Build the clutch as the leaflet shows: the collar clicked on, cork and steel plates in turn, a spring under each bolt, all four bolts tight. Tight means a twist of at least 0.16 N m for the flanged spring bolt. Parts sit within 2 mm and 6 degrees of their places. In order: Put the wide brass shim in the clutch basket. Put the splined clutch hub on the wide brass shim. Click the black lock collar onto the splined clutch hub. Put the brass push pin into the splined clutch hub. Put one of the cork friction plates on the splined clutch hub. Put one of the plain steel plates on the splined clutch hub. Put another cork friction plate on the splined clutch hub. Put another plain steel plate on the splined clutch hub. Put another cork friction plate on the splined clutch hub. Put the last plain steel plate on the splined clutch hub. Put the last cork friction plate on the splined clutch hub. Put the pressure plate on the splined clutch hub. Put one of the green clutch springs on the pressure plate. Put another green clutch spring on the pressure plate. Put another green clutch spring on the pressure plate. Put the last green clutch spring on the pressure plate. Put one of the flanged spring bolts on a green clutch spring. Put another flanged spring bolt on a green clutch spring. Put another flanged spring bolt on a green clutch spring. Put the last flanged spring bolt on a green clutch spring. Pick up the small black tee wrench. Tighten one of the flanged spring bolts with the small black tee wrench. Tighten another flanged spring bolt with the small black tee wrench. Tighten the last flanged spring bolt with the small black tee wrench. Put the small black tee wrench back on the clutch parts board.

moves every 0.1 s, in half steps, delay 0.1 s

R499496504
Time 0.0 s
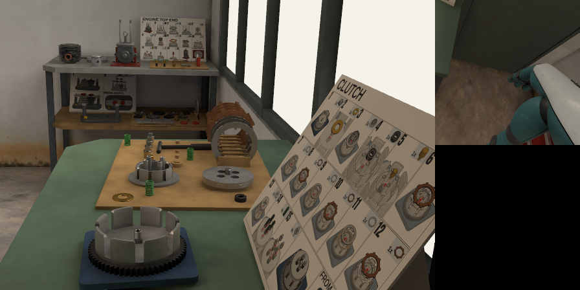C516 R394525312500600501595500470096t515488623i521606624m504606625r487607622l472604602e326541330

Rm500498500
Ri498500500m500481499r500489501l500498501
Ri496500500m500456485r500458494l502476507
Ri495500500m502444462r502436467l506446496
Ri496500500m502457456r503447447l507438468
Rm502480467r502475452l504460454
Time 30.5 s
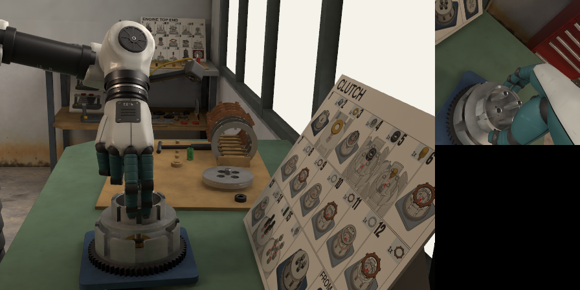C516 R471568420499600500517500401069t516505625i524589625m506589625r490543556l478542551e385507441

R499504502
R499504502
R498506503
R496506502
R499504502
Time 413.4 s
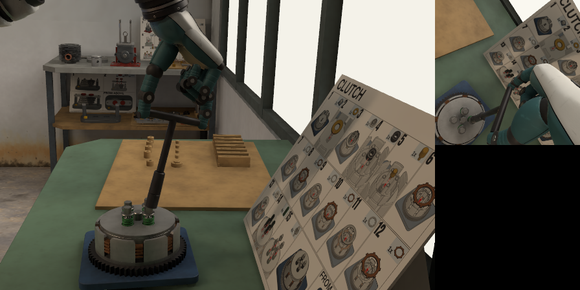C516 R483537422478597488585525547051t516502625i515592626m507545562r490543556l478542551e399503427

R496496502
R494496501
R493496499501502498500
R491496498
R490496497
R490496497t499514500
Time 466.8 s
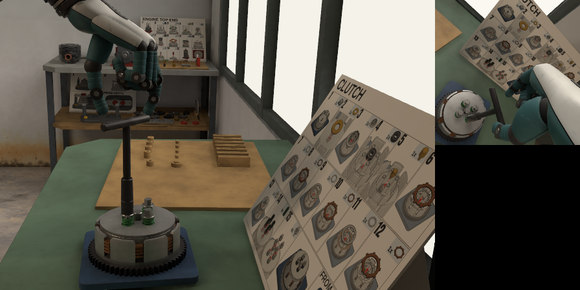C516 R467533416503600493593500537028t515517624i515577625m506543574r490540566l479539560e374520409

R493498502489382488500
R494498501493384487500
R494506498495390483500
R495522496498394483500
R496532499500414487500
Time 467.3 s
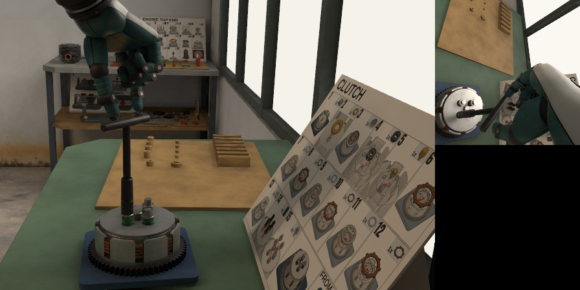C516 R467535416523597496517500599028t515517624i515577625m506543574r490540566l479539560e382511402

R498522503501490498500
R499508504501566511500
R499498504503606518500
R501494506506612518500
R502494504509616515500
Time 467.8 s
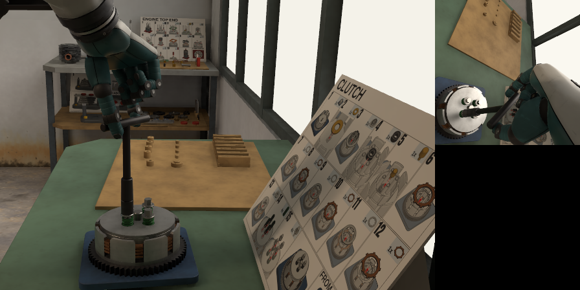C516 R467539416516598493542500591028t514517624i515577625m506543574r490540566l479539560e376516403

R503496502511618512500
R503496502515620510500
R502496501518624507500t501501500
R498496499519624502500
R498496499517626498500
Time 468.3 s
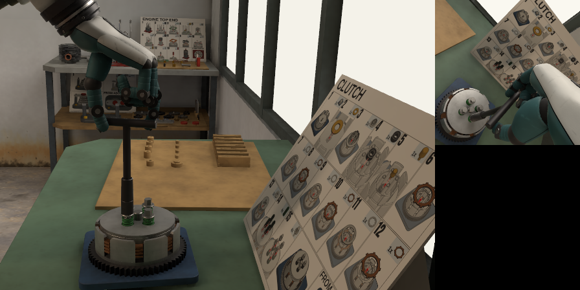C516 R467539416500600500600500508028t515517624i515577625m506543574r490540566l479539560e372525418

R496496499517626495500
R494496501515624491500
R494498501513626487500t501500500
R495498503510626485500
R493498505507624485500
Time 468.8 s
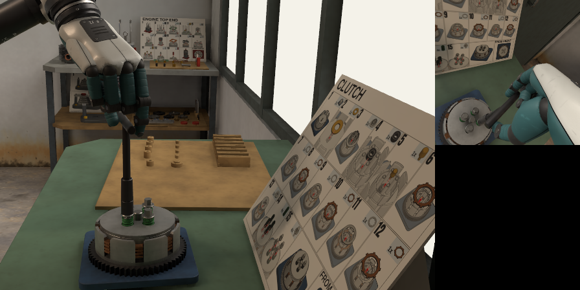C516 R467539416514599509552500415028t515517624i515577625m506543574r490540566l479539560e376525439

R494498508502622484500
R496494505i500499500
R499488502498484503500
R498482496499414514500t499500500
R498478496495384516500t499500500
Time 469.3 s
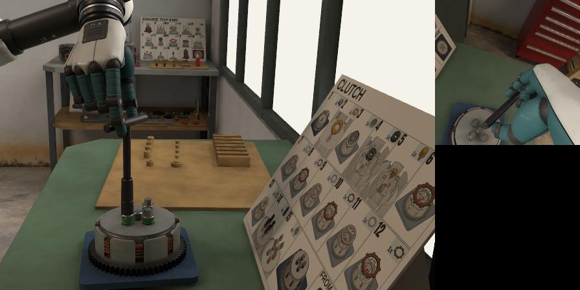C516 R468538416522597502508500400028t516517624i515576625m506543574r490540566l479539560e379523443

R501478498490376515500
R503480502486374514500
R503482505484376513500
R502484507483374509500
R499490507482374503500
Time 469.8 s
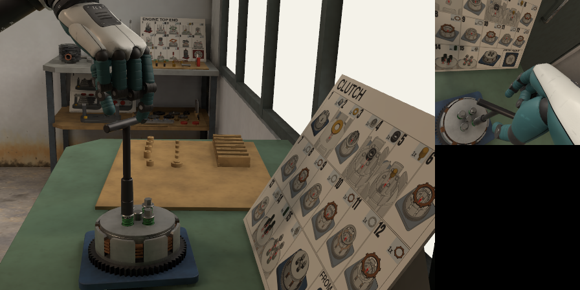C516 R468534416502600505592500461028t515517624i515576625m506543574r490540566l479539560e375525424

R498494506481376498500
R495496506481378495500
R493494505483380492500
R495496503487382490500
R494498501490384487500
